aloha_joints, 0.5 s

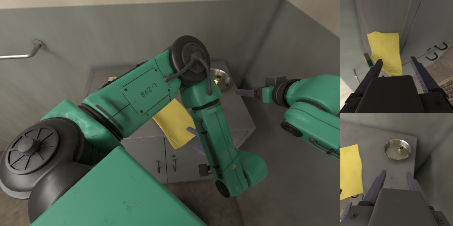R joints 94 31 -103 105 63 -35 37, 559 82 169, 45 59 -67, 80 -60 0, 50. L joints 95 4 -132 114 82 -104 96, 368 148 22, 21 78 -59, -15 -57 -81, 70. Torso joints 825. Camera 111 45 548, 45 38 -81, 64 -77 0
[1.661, 0.075, -2.308, 1.989, 1.436, -1.809, 1.683, 0.88, 1.640, 0.537, -1.805, 1.835, 1.094, -0.616, 0.652, 0.63, 0.825]

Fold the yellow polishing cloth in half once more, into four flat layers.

[1.648, 0.107, -2.365, 1.987, 1.386, -1.782, 1.670, 0.88, 1.638, 0.538, -1.806, 1.835, 1.093, -0.615, 0.652, 0.63, 0.825]
